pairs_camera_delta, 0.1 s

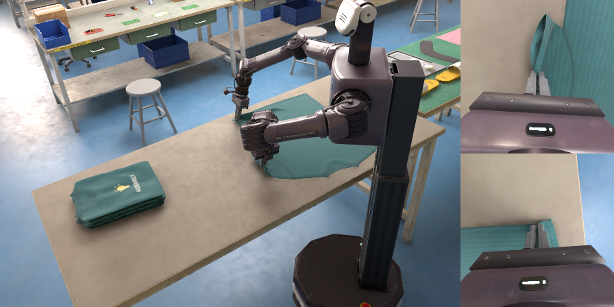R 37 -190 2177, -15 85 50, -39 -51 76, 4. L 144 43 1825, -4 62 79, 92 -29 27, 4. Base. Camera 1147, -8 -81 -58

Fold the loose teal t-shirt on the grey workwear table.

R: position x=+4 y=-14 z=-9 rotation rx=-1.8 ry=-2.0 rz=+3.0 grip=-4 | L: position x=+7 y=-23 z=-13 rotation rx=+2.6 ry=-0.9 rz=+1.0 grip=-4 | base forward=+0 left=+0 turn_left=+0.0
